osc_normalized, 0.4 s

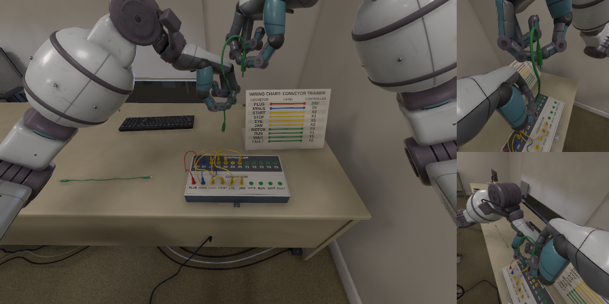R 613 -32 502, -19 29 -94, 76 65 4, 0, tips 24 43 132, 27 69 135, 9 55 79. L 623 7 391, -26 -27 -93, -72 70 0, 0, tips 24 -49 134, 28 -65 136, 9 -56 79. Base. Head 0 45. Camera 225 0 628, 71 0 -71, 0 -100 0

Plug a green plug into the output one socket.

[0.001, 0.000, 0.008, 0.000, 0.000, 0.000, 1.00, 0.000, 0.000, 0.000, 0.000, 0.000, 0.000, 0.000, 0.000, 0.000, -0.001, -0.002, -0.001, -0.007, 0.003, -0.010, 1.00, 0.000, 0.000, 0.000, 0.000, 0.000, 0.000, 0.000, 0.000, 0.000, 0.000, 0.000, 0.000, 0.000, 0.000]
